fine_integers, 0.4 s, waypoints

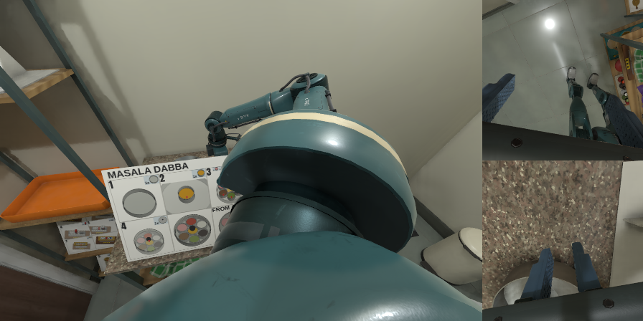R 351 -508 935, 1 0 -100, -69 72 -1, 24. L 439 330 1263, 0 0 -100, 0 -100 0, 110. Base. Head -66 43. Camera 63 -76 1442, 30 -67 -68, -91 -41 0
35128,-50768,93469,-11693,29047,-40,2438,43894,32988,126316,31410,25,5,11000,0,0,0,-11517,7496

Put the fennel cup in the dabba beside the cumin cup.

19349,-55126,93340,-7044,30507,23,2438,43894,32996,126315,31415,24,9,11000,-11,-8,0,-11488,7496
